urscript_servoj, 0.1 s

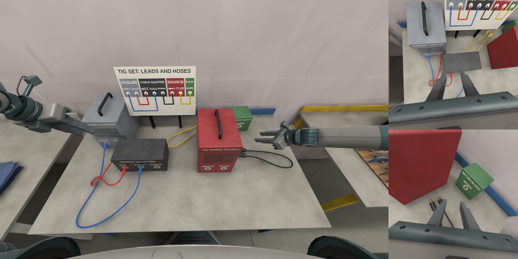R joints 90 64 -134 103 24 -8 -134, 622 -372 994, 56 38 -74, 70 -69 17, 42. L joints 35 85 -29 131 -97 76 47, 481 416 1221, 35 -16 -92, 2 -98 18, 42. Torso joints 929. Base. Head 0 50. Camera 131 0 1649, 64 0 -77, 0 -100 0
servoj([1.5664, 1.1181, -2.3404, 1.7967, 0.4189, -0.1431, -2.3460]) # right
rq_move(171) # right
servoj([0.6086, 1.4877, -0.5054, 2.2900, -1.6889, 1.3180, 0.8287]) # left
rq_move(171) # left
set_torso([0.929])
set_base([0.000, 0.000, 0.0000])
set_head([-0.0024, 0.8730])

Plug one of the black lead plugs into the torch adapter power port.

servoj([1.5933, 1.0207, -2.5064, 1.6509, 0.4024, 0.1594, -2.3820]) # right
set_base([0.000, 0.000, -0.0002])
